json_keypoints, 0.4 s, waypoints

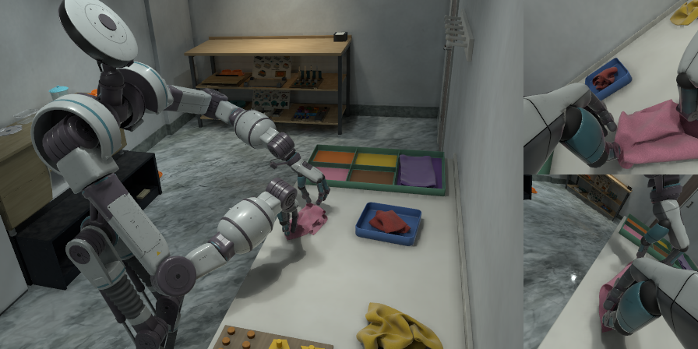R 566 162 29, 0 0 -100, 14 99 0, 4, tips 21 46 153, 30 70 155, 6 70 154. L 645 332 64, 9 -1 -100, -98 19 -9, 21, tips 22 -37 153, 30 -79 155, 6 -79 154. Base. Camera 842 -1306 1024, -21 87 -45, 98 20 -7
{"right": {"points": [566.6, 162.4, 149.2, 564.5, 150.3, 29.2, 567.8, 173.8, 29.2], "thumb": [21.3, 46.0, 153.4], "index": [29.9, 70.1, 154.8], "middle": [5.7, 70.1, 154.4]}, "left": {"points": [635.1, 333.3, 183.1, 625.2, 335.9, 61.8, 665.4, 328.0, 65.3], "thumb": [21.6, -37.1, 153.3], "index": [29.9, -78.6, 154.6], "middle": [6.1, -78.6, 154.4]}, "base": [0.0, 0.0, 0.000]}

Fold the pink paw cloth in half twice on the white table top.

{"right": {"points": [566.5, 162.6, 145.8, 562.6, 137.9, 25.9, 569.4, 186.7, 25.8], "thumb": [21.3, 32.0, 153.4], "index": [30.0, 84.0, 154.5], "middle": [5.7, 84.3, 154.4]}, "left": {"points": [647.4, 340.3, 216.9, 635.0, 345.6, 95.4, 677.4, 325.5, 99.3], "thumb": [21.6, -34.1, 153.3], "index": [29.9, -81.9, 154.7], "middle": [6.1, -82.8, 154.5]}, "base": [0.0, -0.2, 0.000]}
